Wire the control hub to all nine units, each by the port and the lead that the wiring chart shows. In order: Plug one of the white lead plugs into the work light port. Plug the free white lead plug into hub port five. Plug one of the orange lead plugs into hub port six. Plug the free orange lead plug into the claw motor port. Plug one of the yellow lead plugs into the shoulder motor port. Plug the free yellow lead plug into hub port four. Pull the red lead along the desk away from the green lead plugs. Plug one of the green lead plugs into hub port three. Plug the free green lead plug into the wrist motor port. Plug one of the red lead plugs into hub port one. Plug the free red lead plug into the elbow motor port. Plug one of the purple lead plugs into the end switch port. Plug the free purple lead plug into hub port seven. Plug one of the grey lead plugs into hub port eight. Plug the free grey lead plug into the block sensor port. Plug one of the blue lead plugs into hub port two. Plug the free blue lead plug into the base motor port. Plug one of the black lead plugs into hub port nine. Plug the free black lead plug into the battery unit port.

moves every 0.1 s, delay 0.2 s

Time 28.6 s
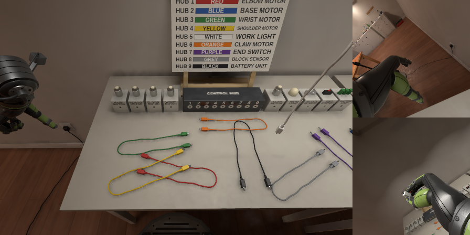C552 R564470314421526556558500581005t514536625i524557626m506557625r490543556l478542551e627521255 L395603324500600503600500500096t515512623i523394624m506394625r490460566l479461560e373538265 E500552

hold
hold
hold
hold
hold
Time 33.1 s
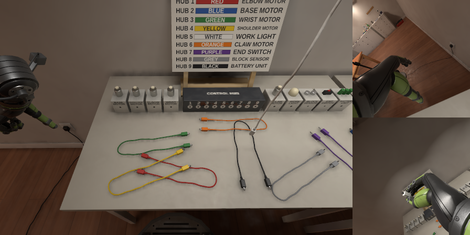C552 R553487317421526556558500581005t514536625i524557626m506557625r490543556l478542551e629526256 L395603324500600503600500500096t515512623i523394624m506394625r490460566l479461560e374538265 E500552

R502546508
R509547508
R514546508
R516546509
R517545509
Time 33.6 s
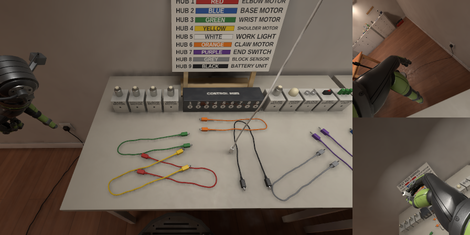C552 R555510322421526556558500582005t514536625i524557626m506557625r490543556l478542551e635542248 L395603324500600503600500500096t515512623i523394624m506394625r490460566l479461560e374538265 E500552

R519545509
R520544510
R520543511498502497500e499522475
R521542511496504495500e498516483
R521540511494507492500e499509490
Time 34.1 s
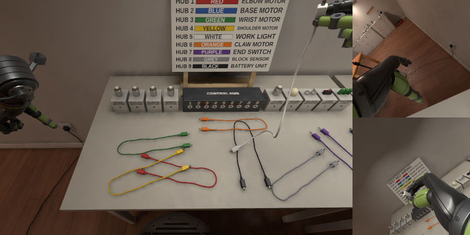C552 R566538328423529557559500581005t514536625i524557626m506557625r490543556l478542551e635558233 L395603324500600504600500500096t515512623i523394624m506394625r490460566l479461560e373538265 E500552

R522540511491510490500
R522539511489511488500
R522539511488512487500
R523538511486514487500
R524536510485514487500
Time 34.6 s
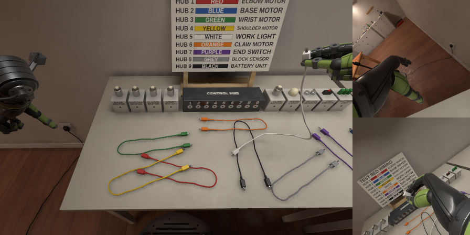C552 R579561335443554562574500568005t514536625i524557626m506557625r490543556l478542551e635558231 L395603324500600504600500500096t515512623i523394624m506394625r490460566l479461560e373538265 E500552

R525534508484514487500
R526534505484514488500
R528533503483514490500
R529531502483514491500
R531530500482514491500
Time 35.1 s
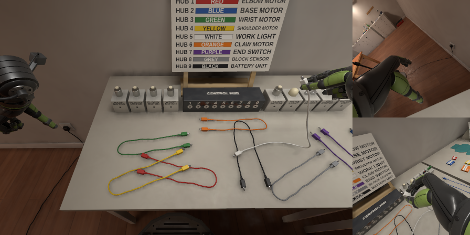C552 R594580338470579554588501548005t514536625i524557626m506557625r490543556l478542551e636553243 L395603324500600503600500500096t515512623i523394624m506394625r490460566l479461560e373538265 E500552

R533531498482514492500
R532532498483513494500
R529532498484512495500e496495518
R524532498486510496500
R519531500489508497500
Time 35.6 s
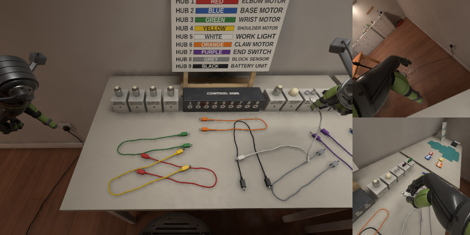C552 R612599337492595529597501525005t514536625i524557626m506557625r490543556l478542551e634551253 L395603324500600503600500500096t515512623i523394624m506394625r490460566l479461560e373538265 E500552

R515530500490507498500
R512527500492506498500
R509524500
R506521500
R504517499
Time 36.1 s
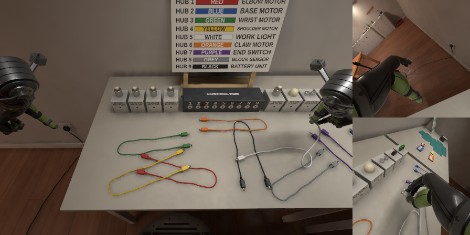C552 R620616337498599513599500513005t514536625i524557626m506557625r490543556l478542551e632552261 L395603324500600503600500500096t515512623i523394624m506394625r490460566l479461560e373538265 E500552

R504514499
R502510500
R501507500
hold
hold
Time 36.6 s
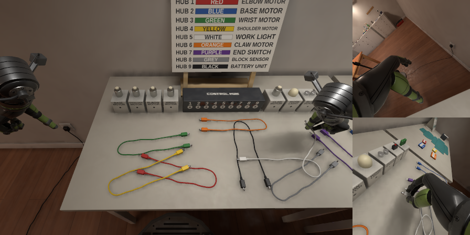C552 R622623337498599514599500513005t514536625i524557626m506557625r490543556l478542551e632553262 L395603324500600503600500500096t515512623i523394624m506394625r490460566l479461560e373538265 E500552

hold
hold
R499501506499503500500e496496513 Le500501500
R499503514497506500500
R499505520496508499500
R499506522495511499500
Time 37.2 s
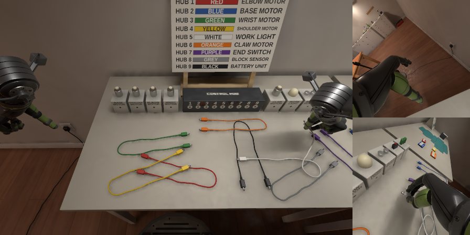C552 R622624341499599511600501507005t514536625i524557626m506557625r490543556l478542551e630552268 L395603324500600503600500500096t515512623i523394624m506394625r490460566l479461560e373538265 E500552

R499506522495512500500
R498505521495511500500
R498503519496509500500
R499503516498507500500
R500502512499504500500
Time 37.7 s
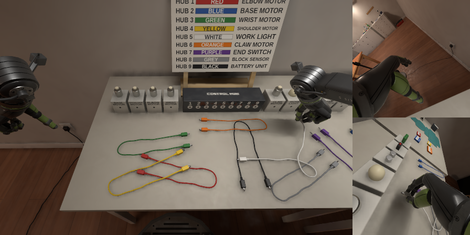C552 R621628352500600502599500489005t514536625i524557626m506557625r490543556l478542551e620553285 L395603324500600503600500500096t515512623i523394624m506394625r490460566l479461560e373538265 E500552

R500501508
R500499504
hold
hold
hold
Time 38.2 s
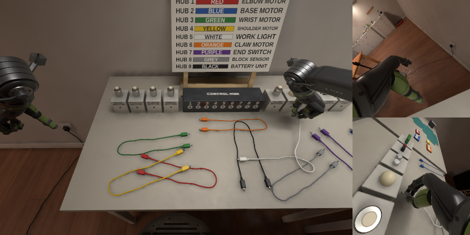C552 R621629356500600501599500485005t514536625i524557626m506557625r490543556l478542551e617554290 L395603324500600503600500500096t515512623i523394624m506394625r490460566l479461560e373538265 E500552

hold
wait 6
R500499503
R500500507
R500500508500501500500
R500499507
